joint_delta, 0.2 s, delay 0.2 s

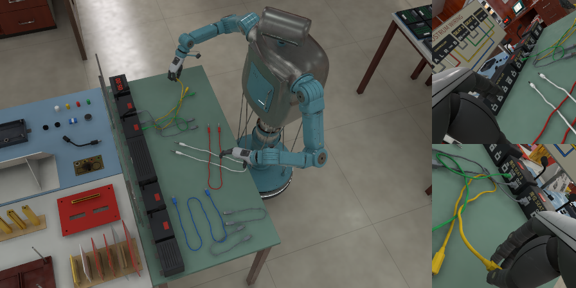R joints -14 49 14 112 59 -58 -14, 391 -406 70, 2 0 -100, 94 35 2, 8, tips 15 32 125, 22 54 126, 4 56 125. L joints 7 35 10 122 73 -77 -32, 421 254 183, 19 -23 -96, -61 73 -30, 96, tips 15 12 123, 21 -106 124, 4 -106 125. Torso joints 349. Base. Camera 1023 1007 1795, -30 -45 -84, -87 49 4

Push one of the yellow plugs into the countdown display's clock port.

R591581445351766431120492t502519494i498488495m500496498 B500500500
